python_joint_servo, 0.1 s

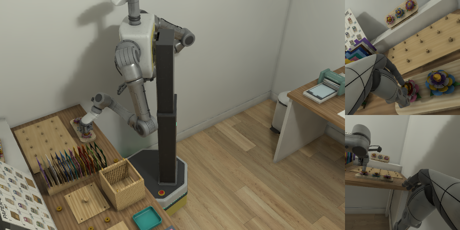R joints -55 37 -25 134 105 -5 -76, 161 -141 58, 32 54 -78, 87 16 47, 104, tips 9 -10 133, 25 112 135, 6 113 135, -11 113 131. L joints -16 17 -44 118 -42 -92 89, 358 223 37, 11 5 -99, -65 -75 -11, 0, tips 18 -39 122, 19 -63 124, 7 -48 74, -11 -45 66. Torso joints 868. Base. Camera -226 1709 1349, 3 -79 -62, -100 -4 0
right.servo_j([-0.957, 0.645, -0.445, 2.340, 1.841, -0.095, -1.327])
right.gripper.move(0.104)
right.move_thumb(0.009, -0.010, 0.133)
right.move_index(0.025, 0.112, 0.135)
right.move_middle(0.006, 0.113, 0.135)
right.move_ring(-0.011, 0.113, 0.131)
left.servo_j([-0.286, 0.300, -0.773, 2.068, -0.734, -1.603, 1.558])
left.gripper.move(0.000)
left.move_thumb(0.018, -0.039, 0.122)
left.move_index(0.019, -0.063, 0.124)
left.move_middle(0.007, -0.048, 0.074)
left.move_ring(-0.011, -0.045, 0.066)
torso.move(0.868)
base.move(0.000, 0.000, 0.000)

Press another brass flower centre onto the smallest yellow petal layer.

right.servo_j([-0.955, 0.648, -0.448, 2.340, 1.840, -0.090, -1.325])
right.move_middle(0.007, 0.113, 0.135)
left.servo_j([-0.287, 0.298, -0.774, 2.051, -0.735, -1.591, 1.568])
left.move_thumb(0.019, -0.043, 0.121)
left.move_index(0.020, -0.060, 0.123)
left.move_ring(-0.011, -0.044, 0.066)
